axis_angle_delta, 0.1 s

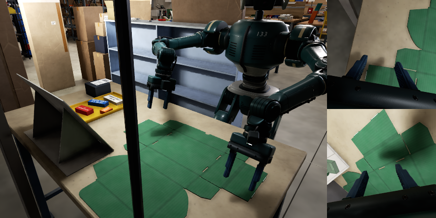R 582 -155 131, 27 1 -96, -90 35 -25, 64. L 700 274 76, 44 -1 -90, -2 -100 0, 65. Base. Camera 1195 443 527, -66 -61 -43, -67 74 -1

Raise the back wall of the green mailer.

right position: 3.7 -2.8 -2.2; rotation: 0.29 -0.15 -0.95 21.8; gripper: 6.1
left position: 0.4 0.0 -0.7; rotation: -0.08 -1.00 0.06 0.3; gripper: 6.1
base: 0.0 0.0 0.0
